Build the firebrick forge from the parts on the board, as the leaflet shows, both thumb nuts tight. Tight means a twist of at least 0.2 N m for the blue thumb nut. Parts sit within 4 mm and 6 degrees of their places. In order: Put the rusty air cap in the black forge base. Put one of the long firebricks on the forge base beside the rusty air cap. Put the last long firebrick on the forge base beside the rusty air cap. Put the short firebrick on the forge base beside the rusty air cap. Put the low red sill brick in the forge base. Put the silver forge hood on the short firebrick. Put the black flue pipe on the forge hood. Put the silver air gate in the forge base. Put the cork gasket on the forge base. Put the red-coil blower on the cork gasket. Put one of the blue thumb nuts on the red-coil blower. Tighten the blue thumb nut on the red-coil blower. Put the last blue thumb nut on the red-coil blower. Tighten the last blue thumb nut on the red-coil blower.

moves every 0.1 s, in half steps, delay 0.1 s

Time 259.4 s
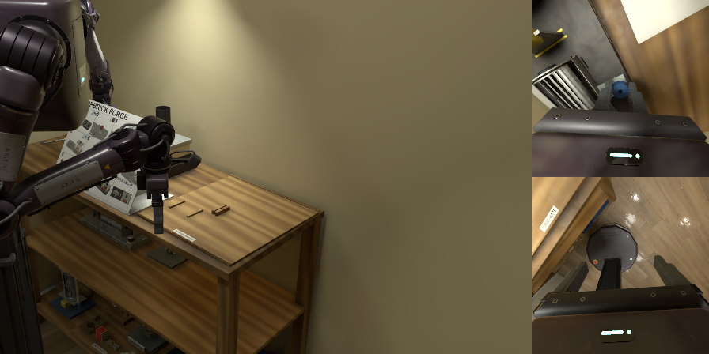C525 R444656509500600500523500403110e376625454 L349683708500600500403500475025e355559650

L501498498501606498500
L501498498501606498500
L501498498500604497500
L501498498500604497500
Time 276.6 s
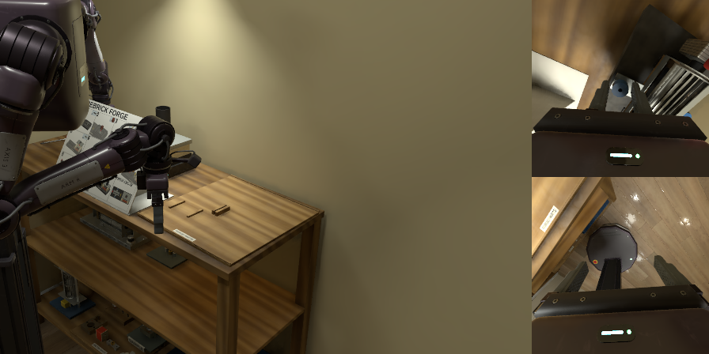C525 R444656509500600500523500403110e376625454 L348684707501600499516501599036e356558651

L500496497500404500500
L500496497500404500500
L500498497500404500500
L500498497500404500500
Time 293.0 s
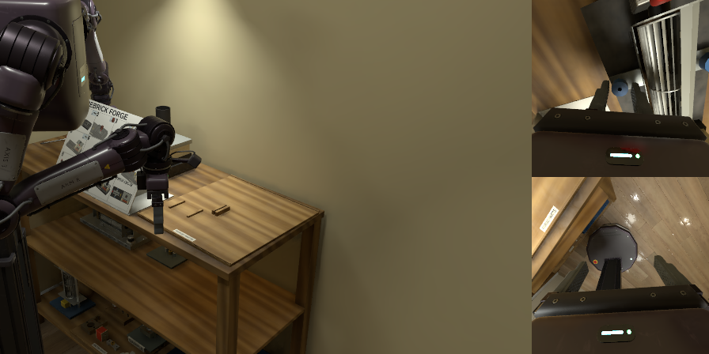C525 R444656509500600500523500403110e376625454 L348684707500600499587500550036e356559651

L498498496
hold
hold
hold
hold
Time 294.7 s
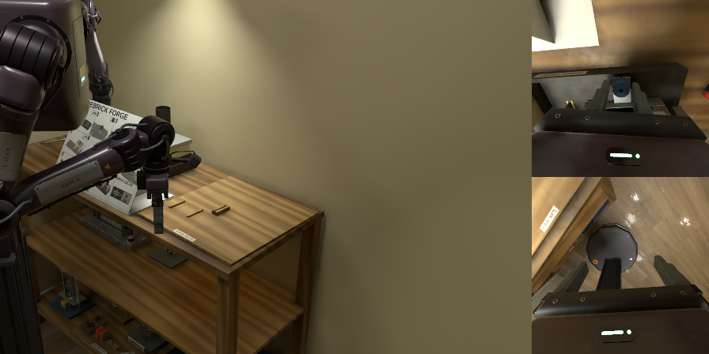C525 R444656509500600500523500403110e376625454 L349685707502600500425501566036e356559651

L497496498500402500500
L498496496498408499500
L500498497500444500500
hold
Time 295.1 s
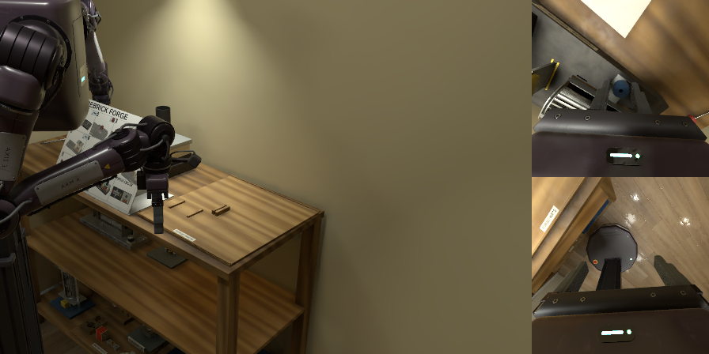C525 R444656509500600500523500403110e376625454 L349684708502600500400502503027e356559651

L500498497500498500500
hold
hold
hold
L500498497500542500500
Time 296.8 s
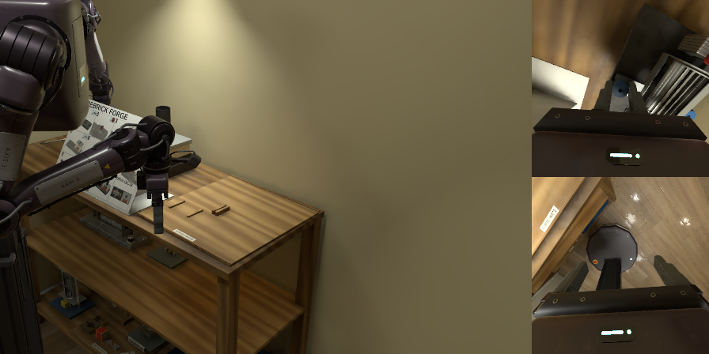C525 R444656509500600500523500403110e376625454 L348684707501600499535501594026e356559651

L500498497501534498500
L498498496500492500500
hold
hold
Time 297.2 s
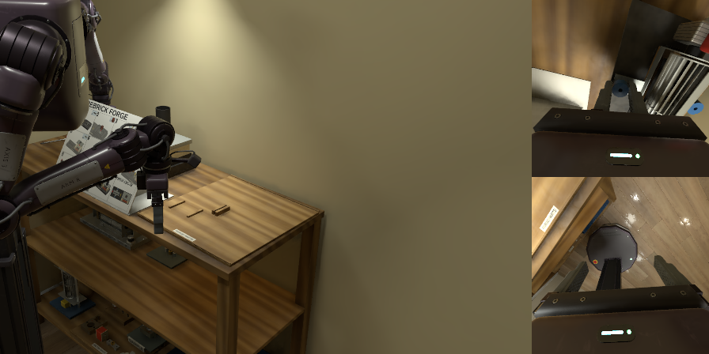C525 R444656509500600500523500403110e376625454 L348684707501600499542501591026e356559651

hold
hold
L497498498500520500500
L497498498500538500500
L497498498500530500500
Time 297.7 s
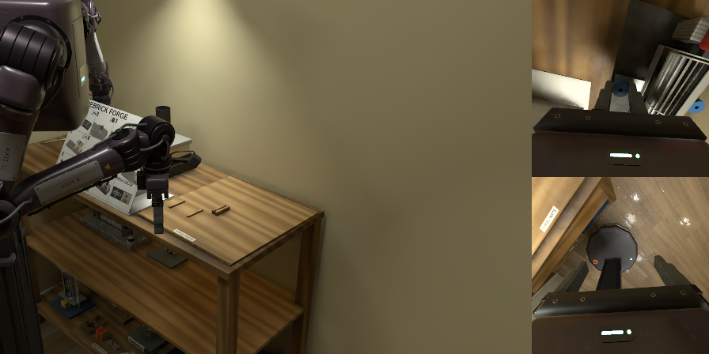C525 R444656509500600500523500403110e376625454 L348684707501600498550501587025e356559651

hold
hold
L497498498501548498500
L498498499501584498500
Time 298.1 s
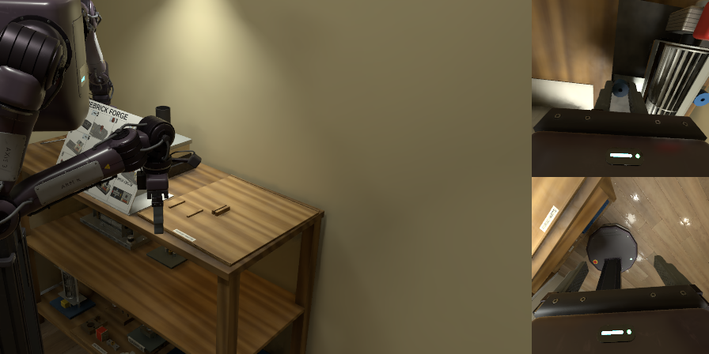C525 R444656509500600500523500403110e376625454 L348684707501600498561501580025e356559651

L498498499502560501500
L500498497502522501500
L500498497500506500500
hold
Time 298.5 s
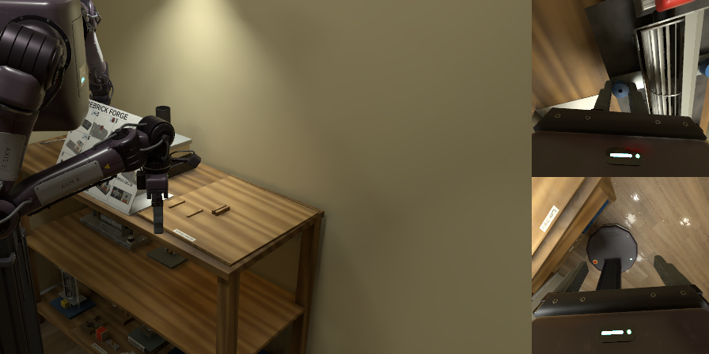C525 R444656509500600500523500403110e376625454 L348684708500600499585501553026e356559651

hold
L498498496500502500515
L498498496500500500511
hold
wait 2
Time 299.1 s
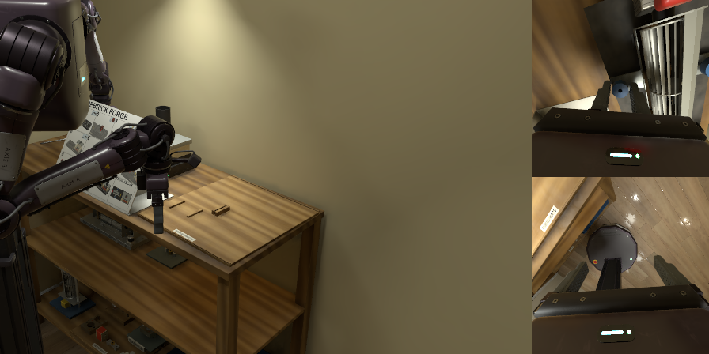C525 R444656509500600500523500403110e376625454 L348685708500600498585501553037e356559651

L500496497
L500494497
L498486496501498498500
L497474498501494498540
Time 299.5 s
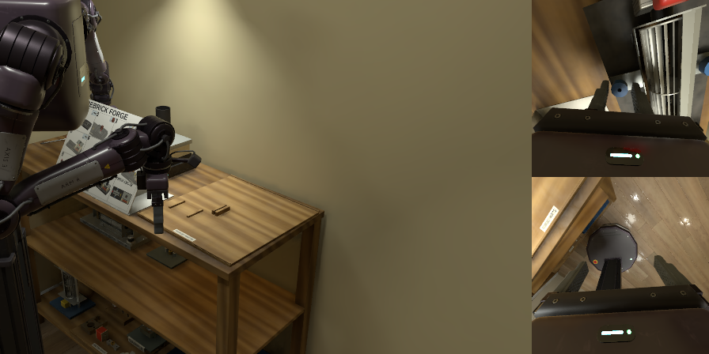C525 R444656509500600500523500403110e376625454 L348684708500600498585501553037e356559651

L497454498500482500540
L498440496500472500540
L500434497500468500540
L500438497500466500540
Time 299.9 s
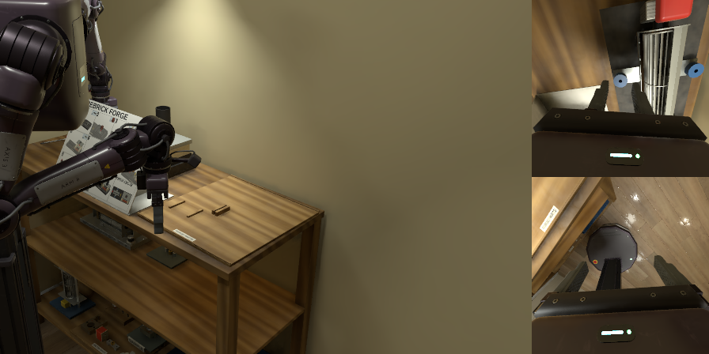C525 R444656509500600500523500403110e376625454 L348674707500600499575500566045e359550651

L498452496500472500528
L498468496500482500500
L497482498500492500500
hold
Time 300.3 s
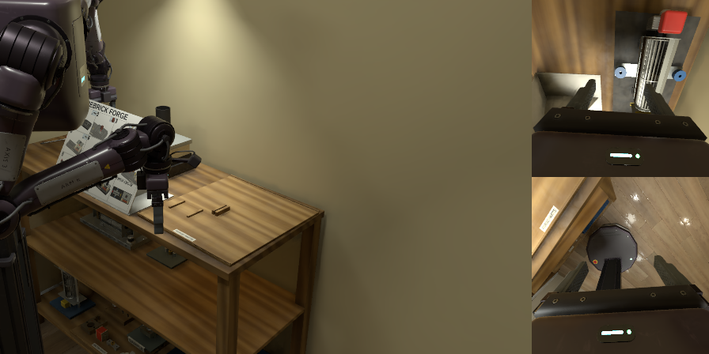C525 R444656509500600500523500403110e376625454 L348665707500600499562500578080e360540650

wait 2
L500498497
hold
L500490497
L500478497
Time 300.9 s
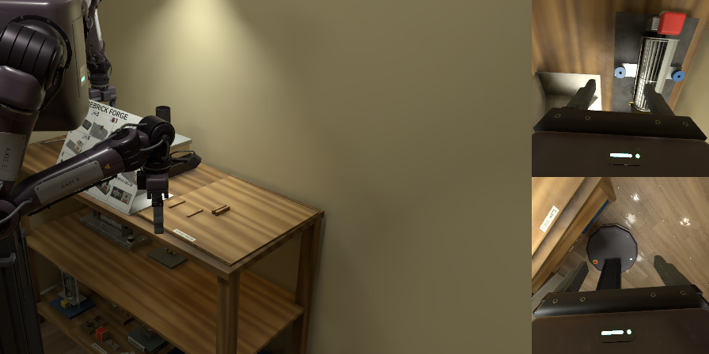C525 R444656509500600500523500403110e376625454 L348664707500600499562500578080e360540650

L498460499
L497446498
L498440496
L498442496
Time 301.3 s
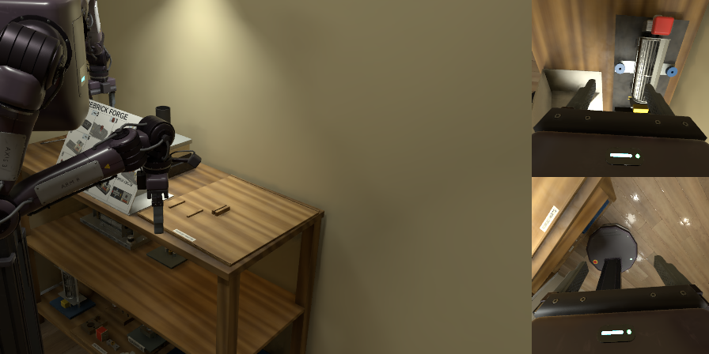C525 R444656509500600500523500403110e376625454 L348655708500600500562500578080e362533649

L498456496
L500472497
hold
L498494499
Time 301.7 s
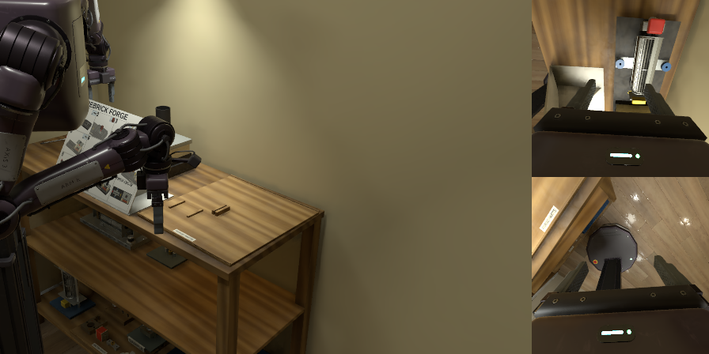C525 R444656509500600500523500403110e376625454 L348647707500600500562500578080e363526647

hold
hold
hold
L498498496
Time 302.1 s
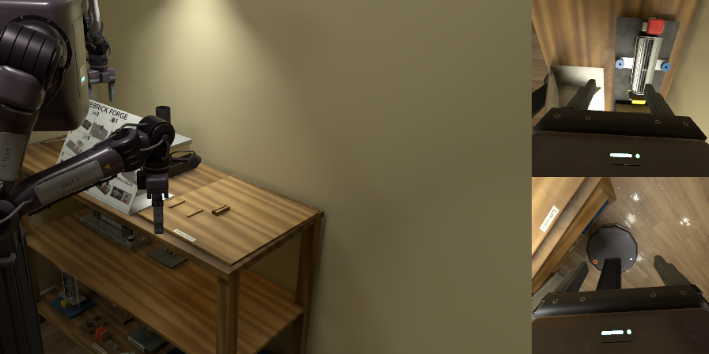C525 R444656509500600500523500403110e376625454 L348647707500600499562500578080e363526646

hold
hold
hold
hold
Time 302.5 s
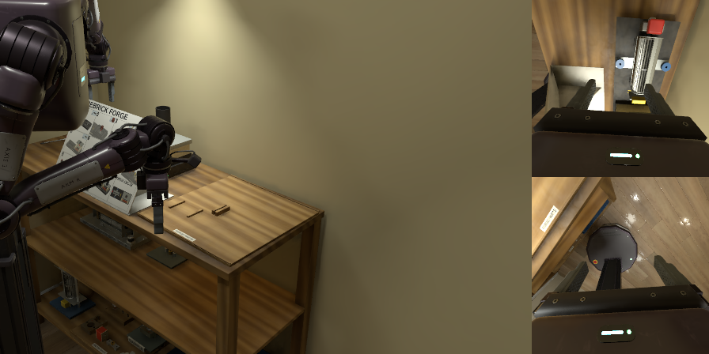C525 R444656509500600500523500403110e376625454 L348647707500600499562500578080e363526646

done
